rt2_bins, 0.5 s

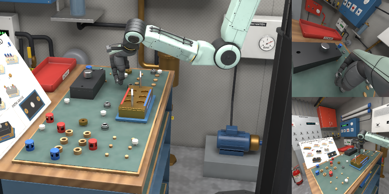R 565 -128 57, 1 -2 -100, 28 -96 2, 9, tips 19 36 148, 21 76 150, 8 52 83, -13 48 74. Base. Camera 672 1443 720, -12 -90 -43, -99 13 1

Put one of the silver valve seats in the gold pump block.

0 135 166 145 128 129 198 255 128 127 128 129 126 128 128 129 124 128 130 124 128 128 128
